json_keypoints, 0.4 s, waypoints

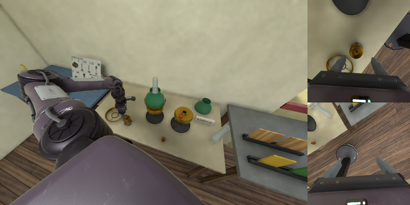R 353 -329 518, 0 0 -100, 0 -100 0, 110. L 293 540 154, 0 0 -100, -65 -76 0, 78. Base. Head 44 48. Camera 109 56 796, 48 46 -74, 69 -72 0
{"right": {"points": [353.1, -329.2, 638.1, 352.9, -264.2, 518.1, 352.9, -394.2, 518.1]}, "left": {"points": [293.3, 540.3, 273.7, 261.7, 502.6, 153.8, 324.8, 577.1, 153.5]}, "base": [0.0, 0.0, 0.000], "head": [0.765, 0.835]}

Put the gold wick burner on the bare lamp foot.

{"right": {"points": [352.7, -329.5, 638.1, 352.6, -264.4, 518.2, 352.6, -394.4, 518.1]}, "left": {"points": [294.7, 553.1, 257.6, 264.5, 514.0, 137.8, 324.4, 591.2, 137.3]}, "base": [-0.1, 0.1, 0.000]}
